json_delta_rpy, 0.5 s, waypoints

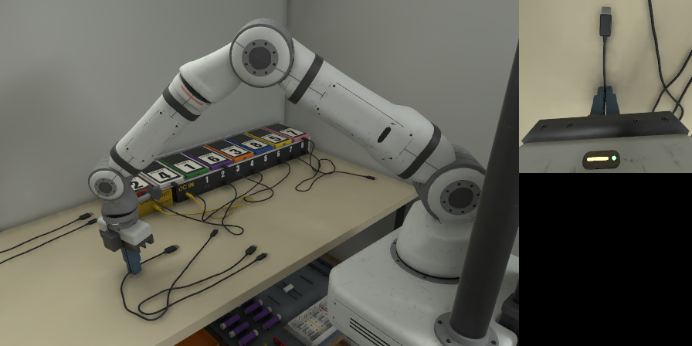R 506 421 16, 2 -9 -100, -96 -27 0, 2. Base. Camera -250 708 600, 69 -58 -43, -65 -76 0

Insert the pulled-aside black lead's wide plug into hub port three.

{"arm": {"position": {"x": 0.1, "y": 0.0, "z": 0.3}, "grip": 0.26}}
